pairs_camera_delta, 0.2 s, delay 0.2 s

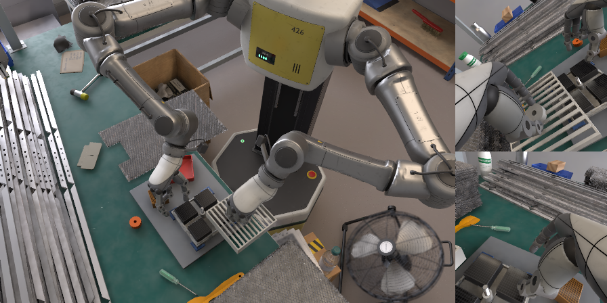R -144 149 1045, 24 79 57, -74 52 -42, 34, tips 13 16 134, 17 84 135, 7 48 74, -11 45 66. L 36 161 973, -3 57 82, 80 -48 37, 16, tips 15 -27 134, 17 -71 135, 7 -48 68, -11 -47 60. Base. Camera 1026, 2 -58 -82

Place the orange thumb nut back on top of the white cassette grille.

R: position x=-77 y=+15 z=-6 rotation rx=+10.6 ry=-14.1 rz=-1.2 grip=-2 thumb thumb_x=+1 thumb_y=+1 thumb_z=+0 index index_x=+0 index_y=+0 index_z=+0 middle middle_x=+0 middle_y=-1 middle_z=+6 ring ring_x=+0 ring_y=-1 ring_z=+5 | L: position x=-56 y=-20 z=+16 rotation rx=-0.5 ry=+0.6 rz=+0.1 grip=-15 thumb thumb_x=+1 thumb_y=-18 thumb_z=-4 index index_x=+2 index_y=+18 index_z=-5 middle middle_x=+0 middle_y=+1 middle_z=+1 ring ring_x=+0 ring_y=+1 ring_z=+0 | base forward=+0 left=+0 turn_left=+0.0
